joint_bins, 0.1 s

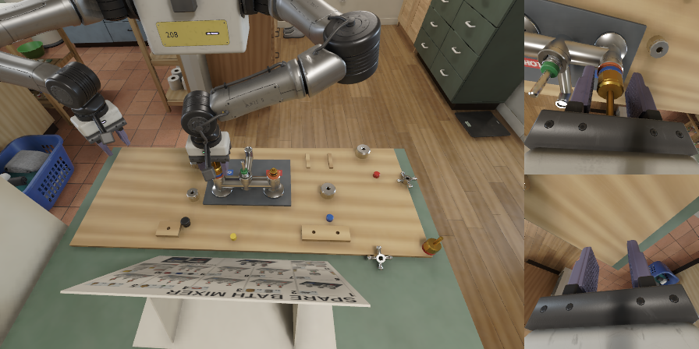R joints 92 47 -101 124 -94 81 -151, 417 -177 1020, 0 0 -100, 76 -65 0, 40. L joints 91 30 -107 110 85 -74 82, 458 88 973, 0 0 -100, 2 -100 0, 42. Torso joints 383. Base. Camera 889 252 1485, -62 -6 -78, -4 100 -5

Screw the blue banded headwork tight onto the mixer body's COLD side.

128 128 128 128 128 128 128 108 128 129 129 128 128 127 166 115 127 128 128 128
